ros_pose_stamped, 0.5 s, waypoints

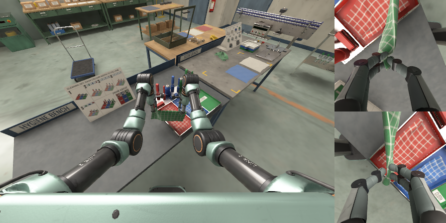R 600 -98 178, -6 11 -99, 100 0 -6, 6, tips 0 -18 148, 12 5 144, -12 4 145. L 603 85 182, -6 -10 -99, -100 0 6, 0, tips 0 1 145, 12 -11 147, -12 -12 146. Base. Head 0 52. Camera 134 -5 774, 61 0 -79, 0 -100 0
right_pose: {position: {x: 0.6005, y: -0.0979, z: 0.1785}, orientation: {x: -0.707, y: -0.705, z: -0.019, w: 0.061}}
right_gripper: {position: 0.0059}
right_thumb: {thumb_x: 0.0000, thumb_y: -0.0184, thumb_z: 0.1478}
right_index: {index_x: 0.0115, index_y: 0.0046, index_z: 0.1443}
right_middle: {middle_x: -0.0115, middle_y: 0.0045, middle_z: 0.1448}
left_pose: {position: {x: 0.6026, y: 0.0845, z: 0.1819}, orientation: {x: 0.708, y: -0.704, z: 0.016, w: 0.056}}
left_gripper: {position: 0.0000}
left_thumb: {thumb_x: 0.0000, thumb_y: 0.0014, thumb_z: 0.1452}
left_index: {index_x: 0.0115, index_y: -0.0109, index_z: 0.1471}
left_middle: {middle_x: -0.0115, middle_y: -0.0119, middle_z: 0.1462}
base: {forward: 0.0000, left: 0.0000, turn_left: 0.000}
head: {pan: -0.001, tilt: 0.908}

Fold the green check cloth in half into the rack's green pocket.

right_pose: {position: {x: 0.5988, y: -0.0955, z: 0.1795}, orientation: {x: -0.707, y: -0.705, z: -0.018, w: 0.058}}
right_gripper: {position: 0.0054}
right_thumb: {thumb_x: 0.0000, thumb_y: -0.0182, thumb_z: 0.1478}
right_index: {index_x: 0.0115, index_y: 0.0047, index_z: 0.1440}
right_middle: {middle_x: -0.0115, middle_y: 0.0042, middle_z: 0.1447}
left_pose: {position: {x: 0.6012, y: 0.0868, z: 0.1826}, orientation: {x: 0.708, y: -0.704, z: 0.018, w: 0.057}}
left_thumb: {thumb_x: 0.0000, thumb_y: -0.0071, thumb_z: 0.1411}
left_index: {index_x: 0.0115, index_y: -0.0021, index_z: 0.1436}
left_middle: {middle_x: -0.0115, middle_y: -0.0055, middle_z: 0.1437}
base: {forward: 0.0236, left: -0.0260, turn_left: -0.060}
head: {pan: -0.001, tilt: 0.910}
